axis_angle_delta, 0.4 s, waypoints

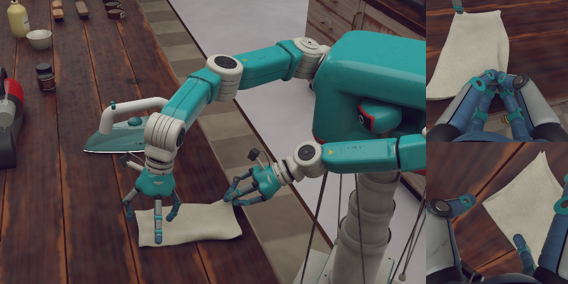R 676 -390 63, 21 -11 -97, -67 71 -22, 74, tips 0 -43 123, 96 0 109, 0 44 124, -96 0 109. L 505 -275 37, 48 -73 -49, -40 -67 62, 0, tips 0 5 124, 7 0 127, 0 -6 126, -6 0 125. Camera 1320 116 819, -73 -39 -57, -48 88 0

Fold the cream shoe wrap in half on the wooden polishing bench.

right position: -2.9 -3.1 2.1; rotation: 0.29 0.17 -0.94 14.8; gripper: 7.2; thumb: 0.0 0.0 0.0; index: 0.0 0.0 0.0; middle: 0.0 -0.1 0.0; ring: 0.0 0.0 0.0
left position: 0.0 0.0 0.0; rotation: 0.70 -0.08 -0.71 0.1; thumb: 0.0 -1.3 -0.7; index: -2.3 0.0 -1.4; middle: 0.0 2.2 -1.4; ring: 2.0 0.0 -1.3
